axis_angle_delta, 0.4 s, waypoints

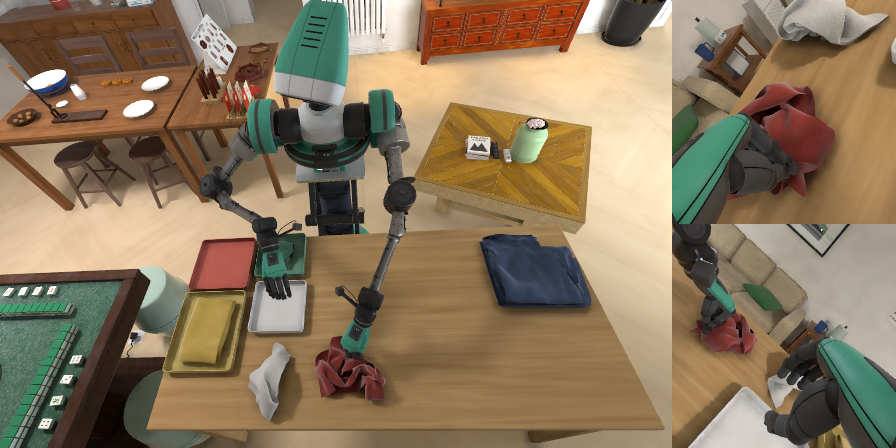R 527 -139 154, 33 9 -94, 91 24 34, 40, tips 15 19 124, 21 75 125, 4 75 125, -12 75 122, -28 77 109. L 675 64 16, 0 0 -100, -84 54 0, 0, tips 13 -49 123, 22 -45 124, 4 -51 125, -13 -47 121, -28 -49 109. Base. Camera 1008 118 1108, -61 -8 -79, -1 100 -9

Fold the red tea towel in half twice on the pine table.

right position: 0.0 0.0 0.0; gripper: 4.0; thumb: 0.0 0.0 0.0; index: 0.0 0.0 0.0; little: 0.0 0.0 0.0
left position: -0.1 0.0 0.0; rotation: 0.02 0.99 0.10 0.1; thumb: 0.5 -2.1 -1.0; index: -0.3 1.0 -0.4; middle: 0.1 0.7 -0.4; little: 0.0 -0.1 0.0
base: 0.0 0.0 0.0
